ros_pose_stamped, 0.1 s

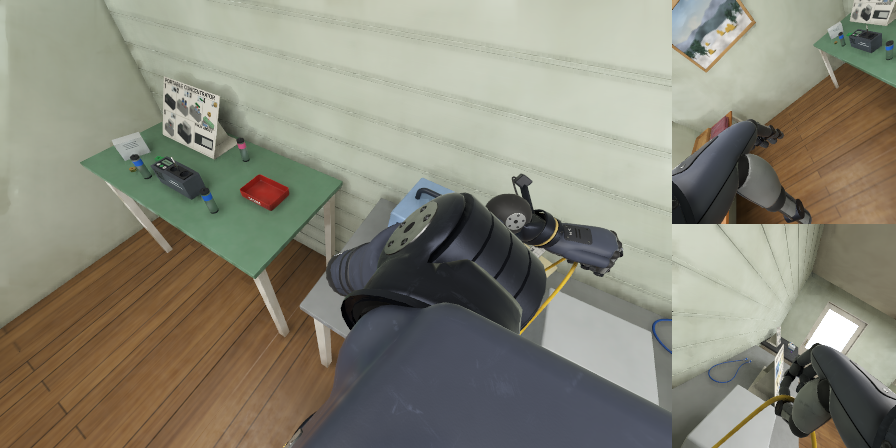R -182 -572 391, -53 -24 -81, -82 -9 56, 0, tips 17 41 107, 19 51 108, 7 45 63, -11 43 56, -22 42 51. L 430 218 576, 0 0 -100, -100 0 0, 96, tips 15 12 123, 21 -106 124, 4 -106 125, -13 -107 122, -28 -104 102. Base. Head -58 50. Camera 91 -66 846, 34 -54 -77, -85 -53 0
right_pose: {position: {x: -0.1816, y: -0.5723, z: 0.3908}, orientation: {x: 0.726, y: -0.616, z: -0.133, w: 0.276}}
right_gripper: {position: 0.0000}
right_thumb: {thumb_x: 0.0171, thumb_y: 0.0414, thumb_z: 0.1069}
right_index: {index_x: 0.0193, index_y: 0.0508, index_z: 0.1080}
right_middle: {middle_x: 0.0066, middle_y: 0.0450, middle_z: 0.0628}
right_ring: {ring_x: -0.0106, ring_y: 0.0432, ring_z: 0.0556}
right_little: {little_x: -0.0222, little_y: 0.0415, little_z: 0.0508}
left_pose: {position: {x: 0.4301, y: 0.2178, z: 0.5755}, orientation: {x: -0.707, y: 0.707, z: 0.000, w: 0.000}}
left_gripper: {position: 0.0960}
left_thumb: {thumb_x: 0.0151, thumb_y: 0.0120, thumb_z: 0.1231}
left_index: {index_x: 0.0211, index_y: -0.1057, index_z: 0.1242}
left_middle: {middle_x: 0.0040, middle_y: -0.1062, middle_z: 0.1253}
left_ring: {ring_x: -0.0125, ring_y: -0.1069, ring_z: 0.1216}
left_little: {little_x: -0.0281, little_y: -0.1044, little_z: 0.1022}
base: {forward: 0.0000, left: 0.0000, turn_left: 0.000}
head: {pan: -1.011, tilt: 0.872}

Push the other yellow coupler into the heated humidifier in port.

right_pose: {position: {x: -0.1813, y: -0.5718, z: 0.3919}, orientation: {x: 0.726, y: -0.616, z: -0.132, w: 0.275}}
right_gripper: {position: 0.0001}
right_thumb: {thumb_x: 0.0189, thumb_y: 0.0505, thumb_z: 0.1011}
right_index: {index_x: 0.0211, index_y: 0.0423, index_z: 0.1022}
right_middle: {middle_x: 0.0066, middle_y: 0.0450, middle_z: 0.0635}
right_ring: {ring_x: -0.0099, ring_y: 0.0426, ring_z: 0.0561}
right_little: {little_x: -0.0210, little_y: 0.0407, little_z: 0.0514}
left_pose: {position: {x: 0.4299, y: 0.2183, z: 0.5752}, orientation: {x: -0.707, y: 0.707, z: 0.000, w: 0.000}}
base: {forward: 0.0002, left: 0.0000, turn_left: 0.000}
head: {pan: -1.008, tilt: 0.871}
